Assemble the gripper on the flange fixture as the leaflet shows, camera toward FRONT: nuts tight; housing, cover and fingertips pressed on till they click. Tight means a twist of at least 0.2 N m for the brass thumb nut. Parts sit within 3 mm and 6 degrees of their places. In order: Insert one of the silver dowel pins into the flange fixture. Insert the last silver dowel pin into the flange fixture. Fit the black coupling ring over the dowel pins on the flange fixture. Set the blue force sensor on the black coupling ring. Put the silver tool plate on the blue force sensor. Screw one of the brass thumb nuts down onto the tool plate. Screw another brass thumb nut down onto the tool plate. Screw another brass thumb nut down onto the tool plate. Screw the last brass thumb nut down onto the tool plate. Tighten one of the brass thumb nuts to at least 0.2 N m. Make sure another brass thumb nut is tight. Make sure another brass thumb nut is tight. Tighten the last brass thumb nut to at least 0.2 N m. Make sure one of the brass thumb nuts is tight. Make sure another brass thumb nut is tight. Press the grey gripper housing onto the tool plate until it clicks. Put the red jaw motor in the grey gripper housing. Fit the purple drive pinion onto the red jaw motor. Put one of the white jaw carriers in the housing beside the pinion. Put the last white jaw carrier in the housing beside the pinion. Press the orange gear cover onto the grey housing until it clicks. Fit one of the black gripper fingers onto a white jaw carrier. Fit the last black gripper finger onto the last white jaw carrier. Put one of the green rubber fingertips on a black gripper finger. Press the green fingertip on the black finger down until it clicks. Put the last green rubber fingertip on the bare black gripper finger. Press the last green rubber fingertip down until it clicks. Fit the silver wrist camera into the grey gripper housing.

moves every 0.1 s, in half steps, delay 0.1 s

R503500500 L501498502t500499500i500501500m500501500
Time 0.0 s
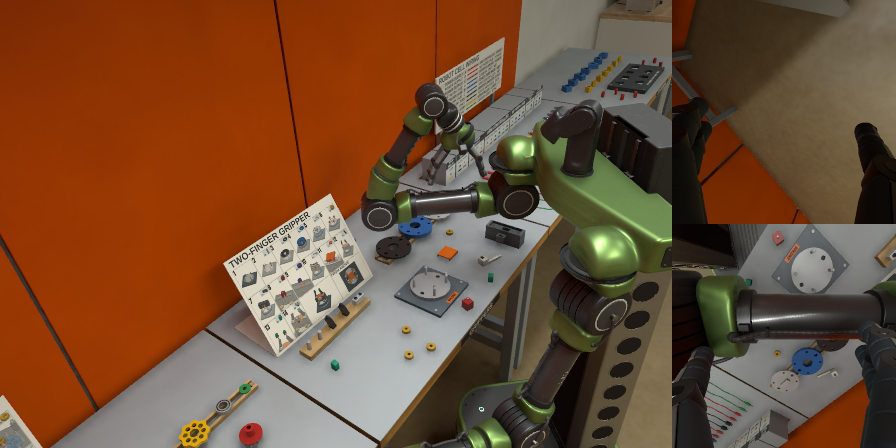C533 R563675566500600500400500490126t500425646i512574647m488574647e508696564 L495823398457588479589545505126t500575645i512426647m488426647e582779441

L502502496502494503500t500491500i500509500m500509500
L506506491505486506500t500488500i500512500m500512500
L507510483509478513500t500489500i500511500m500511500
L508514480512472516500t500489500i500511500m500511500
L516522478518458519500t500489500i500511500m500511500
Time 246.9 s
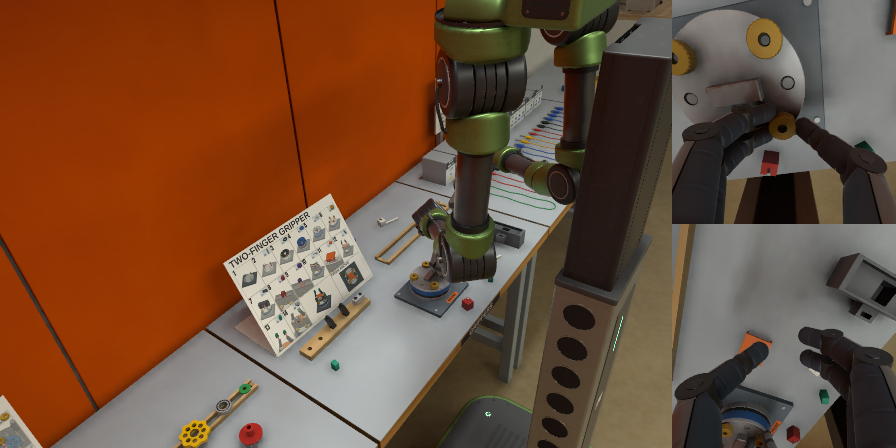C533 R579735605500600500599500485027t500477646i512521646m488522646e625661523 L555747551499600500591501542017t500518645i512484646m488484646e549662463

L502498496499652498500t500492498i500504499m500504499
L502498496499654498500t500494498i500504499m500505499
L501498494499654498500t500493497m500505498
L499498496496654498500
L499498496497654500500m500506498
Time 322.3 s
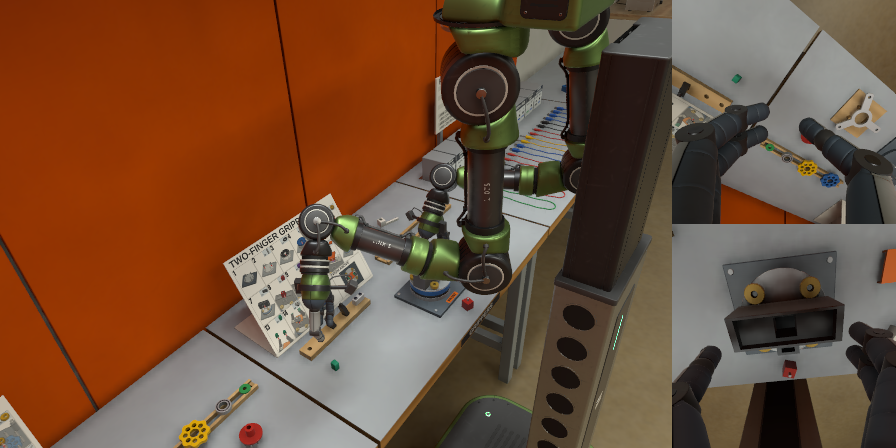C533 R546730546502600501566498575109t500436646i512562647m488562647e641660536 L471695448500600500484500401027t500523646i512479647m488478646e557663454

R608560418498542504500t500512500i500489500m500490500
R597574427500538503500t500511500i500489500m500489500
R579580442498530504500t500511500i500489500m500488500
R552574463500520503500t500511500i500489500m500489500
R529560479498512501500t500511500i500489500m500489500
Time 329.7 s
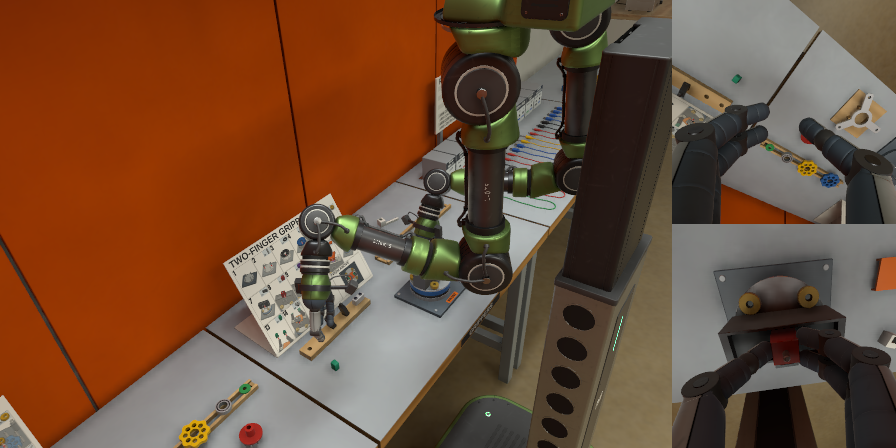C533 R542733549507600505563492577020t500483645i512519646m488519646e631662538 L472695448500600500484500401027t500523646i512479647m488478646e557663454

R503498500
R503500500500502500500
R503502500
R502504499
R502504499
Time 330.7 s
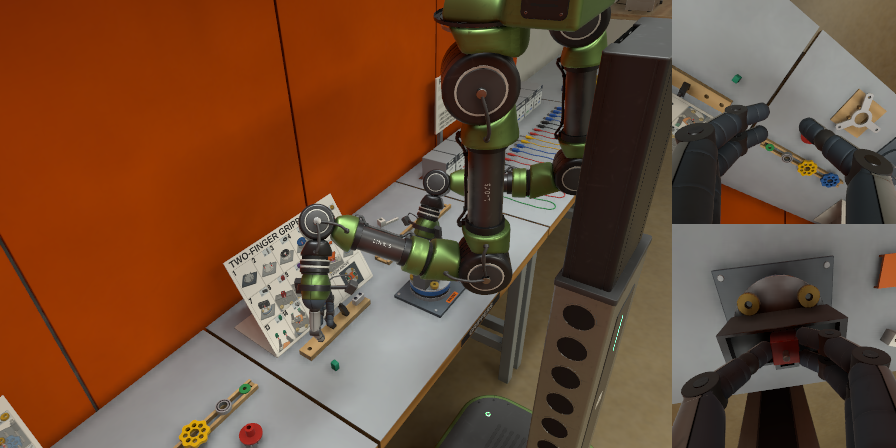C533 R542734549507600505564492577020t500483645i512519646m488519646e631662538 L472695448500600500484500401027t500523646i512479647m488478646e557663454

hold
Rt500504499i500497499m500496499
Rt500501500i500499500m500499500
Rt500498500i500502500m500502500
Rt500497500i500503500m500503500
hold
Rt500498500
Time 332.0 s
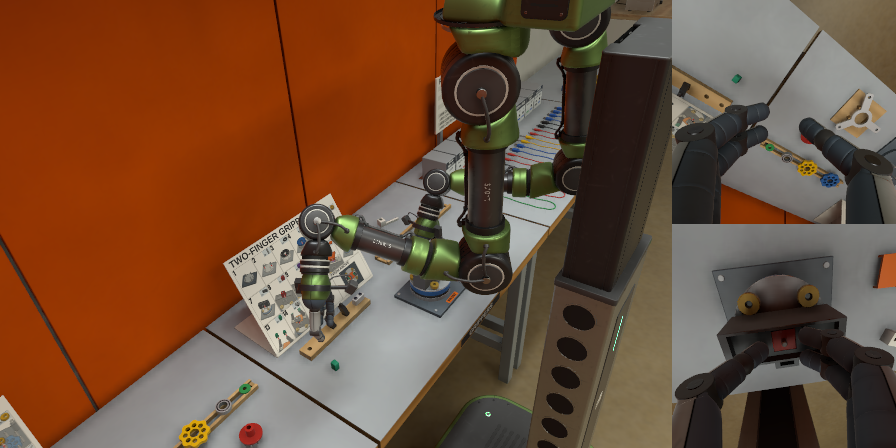C533 R542733549507600505564492577027t500477646i512522647m488521646e631662538 L472695448500600500484500401027t500523646i512479647m488478646e557663454

R456460556500522503500
R428462589501536504500
R408466615501548504500
R395470631502554506500
R390474638502556506500
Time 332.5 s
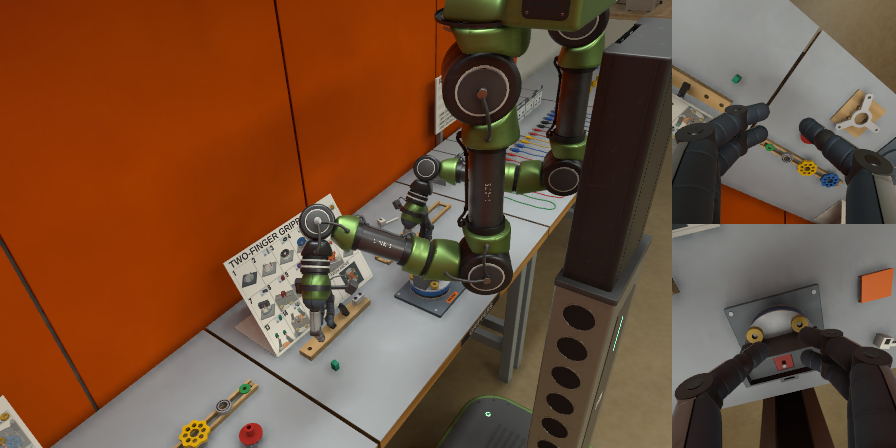C533 R530726563506600503578493562028t500477646i512522647m488522646e618663542 L472695448500600500484500401027t500523646i512479647m488478646e557663454

R388476642501558507500
R388478642501558507500
R388478642501558507500
R388480642502558506500
R388482642501558504500
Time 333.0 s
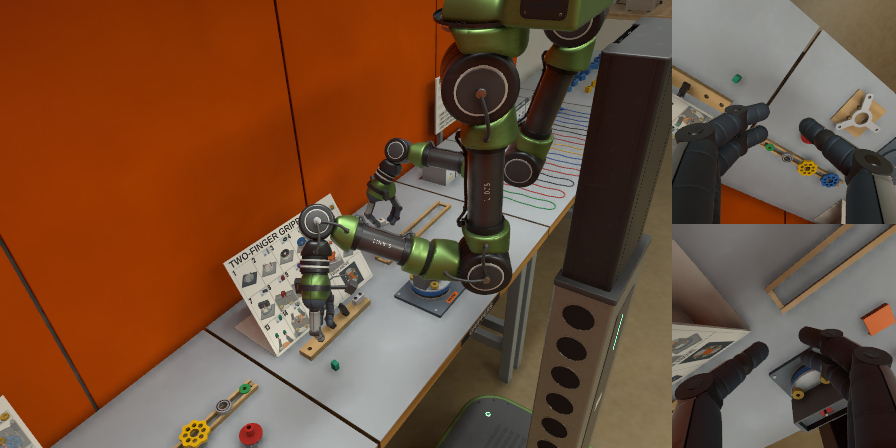C533 R507722591503600501596497527028t500477646i512522647m488522646e595659555 L472695448500600500484500401027t500523646i512479647m488478646e557662454

R393484635501556504500
R403486622499550506500
R420488598499542506500
R441490573501532504500
R462492546503522503500
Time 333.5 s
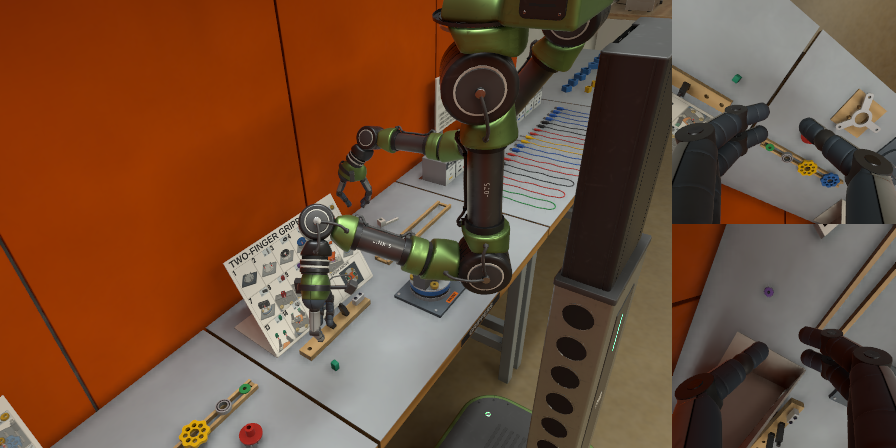C533 R487719616501600499600499492028t500477646i512522647m488522646e575647570 L471695448500600500484500401027t500523646i512479647m488478646e557662454

R482496525
hold
hold
hold
R502498499
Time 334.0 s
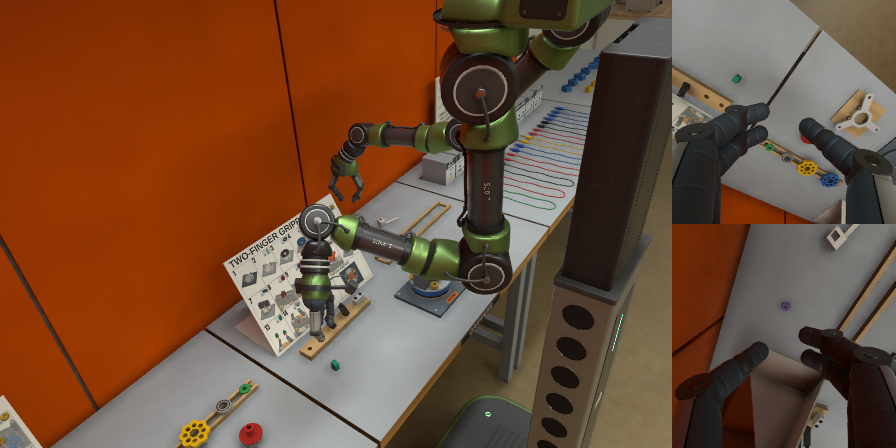C533 R483719621500600500599500485028t500477646i512522647m488522646e572644572 L472695448500600500484500401027t500523646i512479647m488478646e557662454

hold
hold
hold
R503498497
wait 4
R503504500e498506501 L503506500e497508500
R503516500e498518501 L503518500e497520500
R504534499e498534501 L503536500e497536500
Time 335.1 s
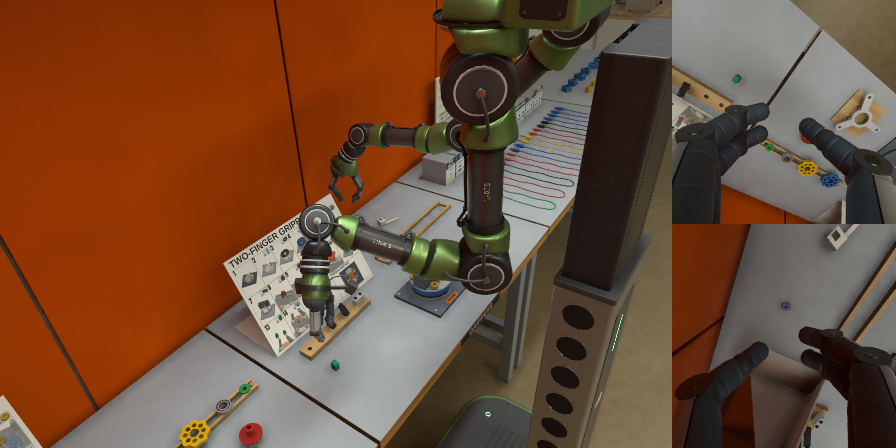C533 R483719621500600500599500485028t500477646i512522647m488522646e572645572 L472696448500600500484500401027t500523646i512479647m488478646e557663454

R504550499e497544503 L502550499e498548501
R502566499e495548504 L502564499e500554500
R502564499e495552504 L502564499e500556500
R502560499e495552504 L504562499e500556500
R502554499e497554503 L503556500e497556500
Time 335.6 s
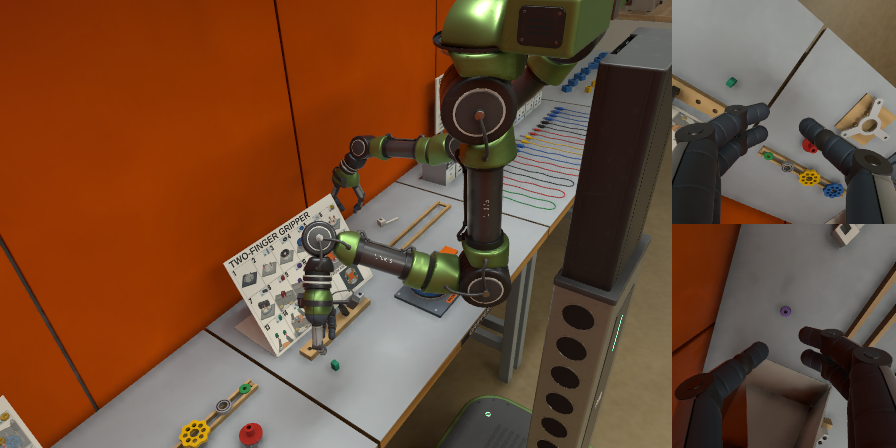C533 R483731621500600500599500485028t500477646i512522647m488522646e572655572 L472708448500600500484500401027t500523646i512479647m488478646e558673454

R503552500e498554501 L503554497e497556500
R503552500e497554503 L502554499e496556501
R503554500e497554503 L502556499e497556500
R502554499e497554503 L503554500e497556500
R502556499e497554503 L503556500e497556500
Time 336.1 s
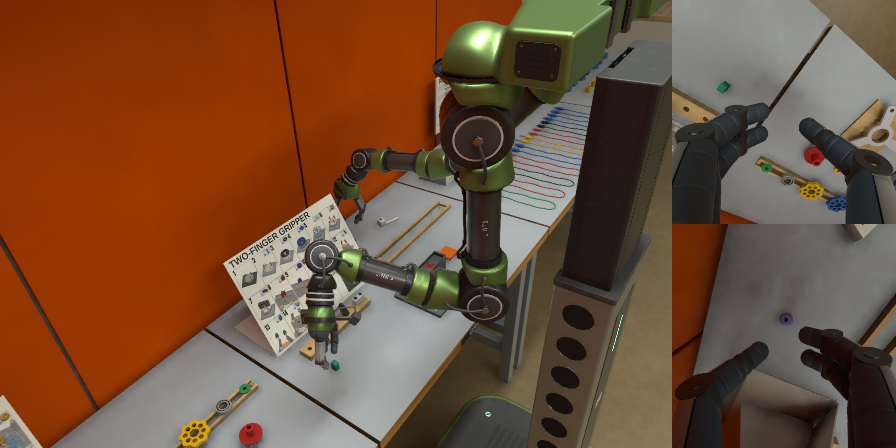C533 R483742621500600500599500485028t500477646i512522647m488522646e572666572 L472719448500600500484500401027t500523646i512479647m488478646e558685454

R502554499e497554503 L503554500e497556500
R502552499e498554501 L502554499e496556501
R502546499e500556500 L502546499e494556499
R502534499e500550500 L502534499e493550501
hold
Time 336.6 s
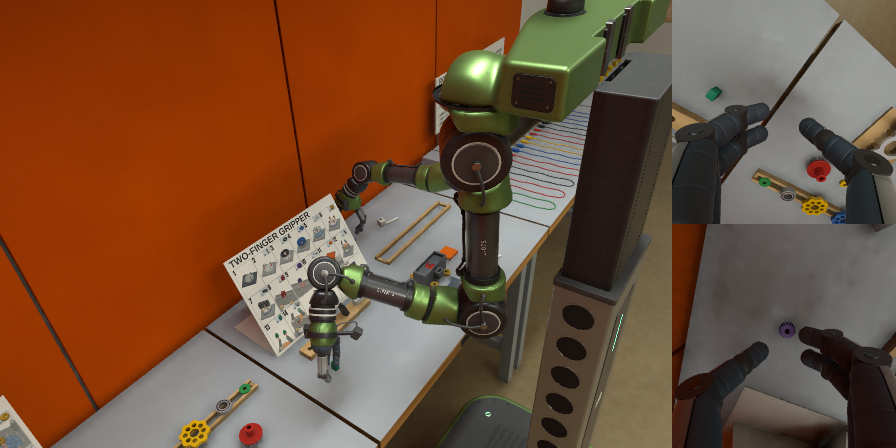C533 R483753621500600500599500485028t500477646i512522647m488522646e572677572 L472729448500600500484500401027t500523646i512479647m488478646e557696454

R503506500
hold
hold
R504512499499500498500t500499500i500501500
R504522499498500494500
R504534499
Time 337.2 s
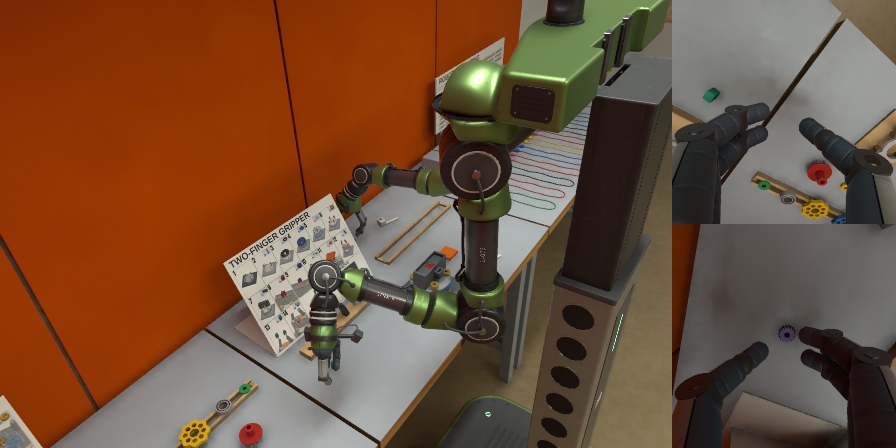C533 R483754621500600500599500485028t500477646i512522647m488522646e571679572 L472730448500600500484500401027t500523646i512479647m488478646e557698454

R504536499499500493500
R504534499
R504528499
R502516499
hold
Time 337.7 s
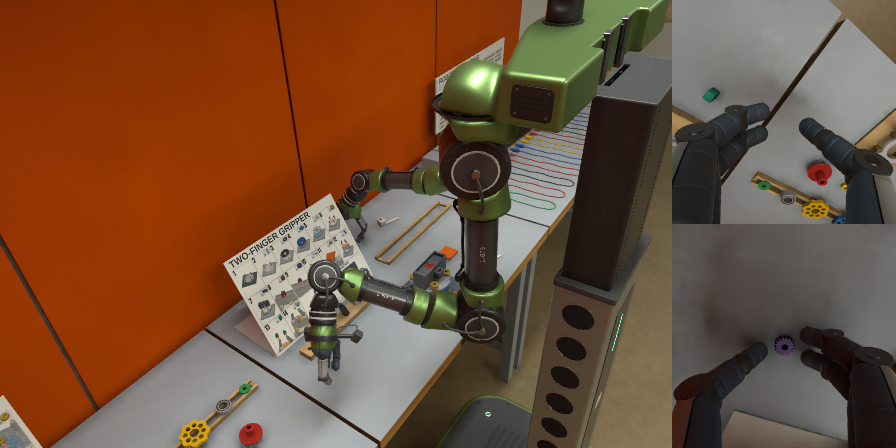C533 R484761621504600499599496485029t500477645i512523647m488522646e568676574 L472730448500600500484500401027t500523646i512479647m488478646e557697454

hold
R504506499499500498500t500498500
hold
hold
Rt500497501
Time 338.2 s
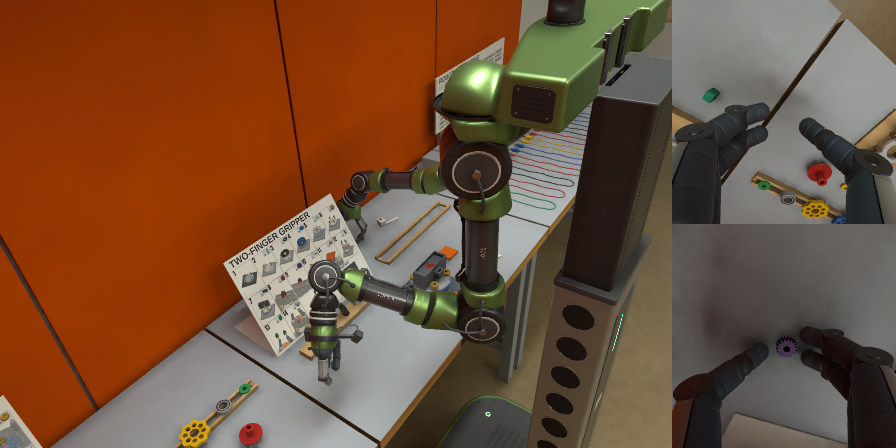C533 R483761621504600499599496485028t500477645i512523647m488522646e567675575 L472730448500600500484500401027t500523646i512479647m488478646e557697454

Rt500502501i500494499m500495500
hold
Rt500503501i500494500
Rt500504500i500495500m500495500
Rt500504500i500496500m500495500
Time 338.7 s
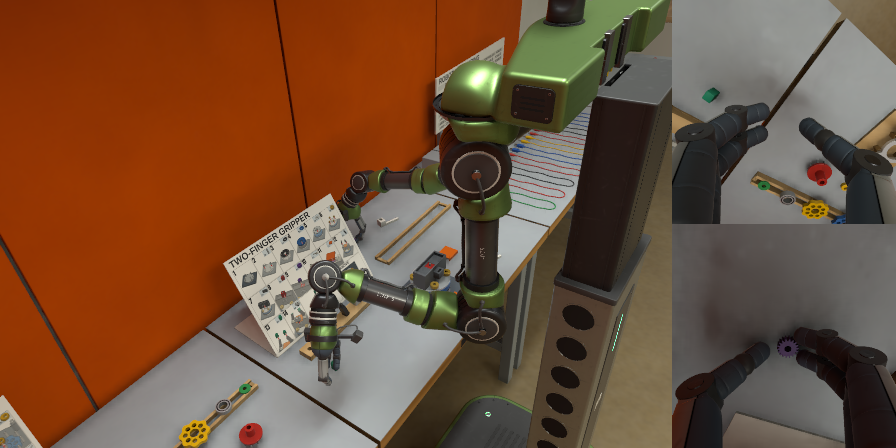C533 R483761621504600499599496485021t500479645i512516647m488517646e567675575 L472730448500600500484500401027t500523646i512479647m488478646e557698454

Rt500505500i500495500m500495500
Ri500495500m500495500
Rt500504500i500495500m500495500
Rt500504500i500495500m500495500
Rt500499500i500495500m500495500
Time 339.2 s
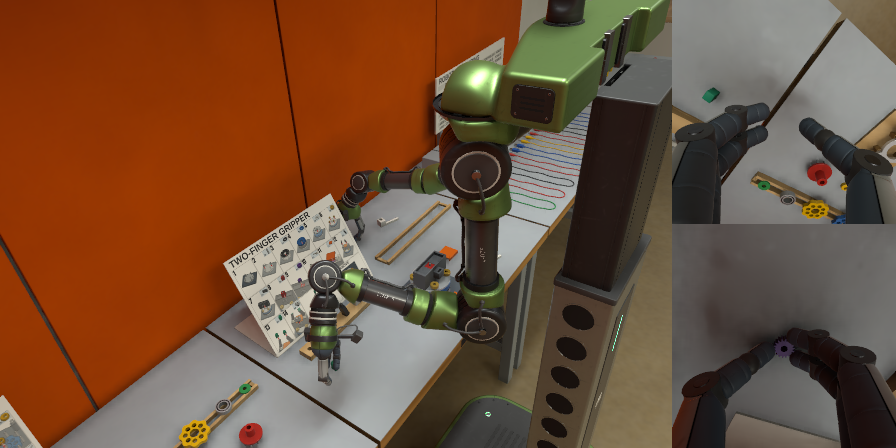C533 R483761621504600499599496485010t500484645i512510647m488511647e567675575 L472730448500600500484500401027t500523646i512479647m488478646e557698454

Rt500501499i500499499m500499499
Rt500504498i500497498m500497498
Rt500505499
hold
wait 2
R506502498i500497499
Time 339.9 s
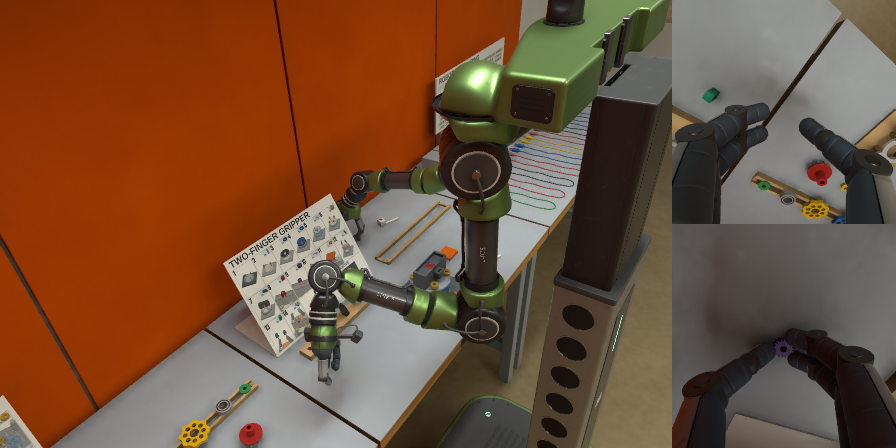C533 R483761621504600499599496485009t500484645i512509646m488510646e567675575 L472730448500600500484500401027t500523646i512479647m488478646e557698454

hold
hold
hold
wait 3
R506496498
R506490495
